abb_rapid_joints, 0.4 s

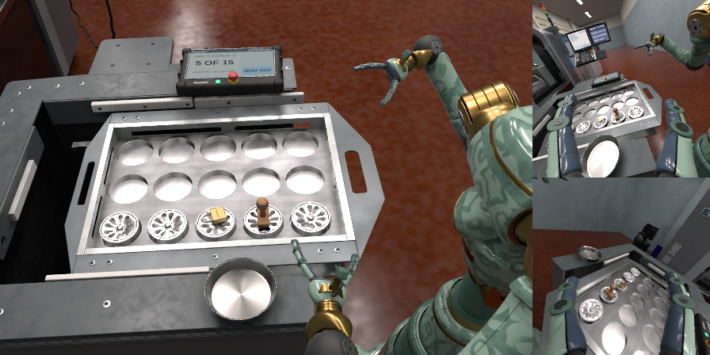R joints -22 25 79 125 117 -85 21, 210 -365 359, 85 51 -14, 51 -74 44, 83, tips 0 -49 96, 0 49 97. L joints 37 24 1 104 -66 91 -152, 369 94 397, -8 -99 -7, -94 10 -33, 83, tips 0 50 96, 0 -49 97. Torso joints 443. Camera 462 544 1057, -1 -68 -73, -100 5 -3
T_ROB_R: MoveAbsJ [-22.5,25.2,79.0,125.1,117.5,-84.9,21.3], vmax, fine, tool0;
T_ROB_R: g_MoveTo 83.2;
T_ROB_R: Set_thumb [0.0,-49.5,96.5];
T_ROB_R: Set_index [0.0,49.0,96.9];
T_ROB_L: MoveAbsJ [36.9,23.8,0.7,104.1,-66.0,91.2,-152.3], vmax, fine, tool0;
T_ROB_L: g_MoveTo 83.2;
T_ROB_L: Set_thumb [0.0,49.7,96.4];
T_ROB_L: Set_index [0.0,-49.4,96.7];
Set_torso [442.5];

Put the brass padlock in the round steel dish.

T_ROB_R: MoveAbsJ [-22.8,24.6,79.6,125.2,118.4,-84.7,20.4], vmax, fine, tool0;
T_ROB_L: MoveAbsJ [36.9,26.0,-0.7,105.1,-64.2,89.0,-153.2], vmax, fine, tool0;
Set_torso [400.1];
